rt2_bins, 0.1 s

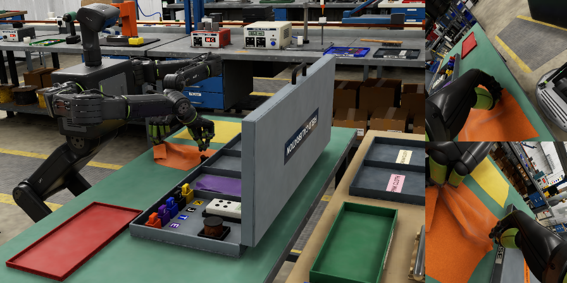R 475 -31 43, 17 4 -98, 0 100 4, 0, tips 14 58 118, 24 47 123, 4 41 119, -10 41 58, -21 40 52. L 291 -15 41, 0 -2 -100, 1 100 -2, 0, tips 19 -48 121, 25 -59 126, 6 -52 123, -10 -43 56, -22 -41 51. Base. Camera 1279 -1525 679, -43 84 -34, 90 44 -5

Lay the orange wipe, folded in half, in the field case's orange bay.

0 128 128 128 128 128 128 255 128 127 129 128 128 128 128 128 128 128 128 128 128 128 128 128 128 128 128 128 128 255 128 129 129 128 127 129 128 128 128 128 128 128 128 128 128 128 128 128
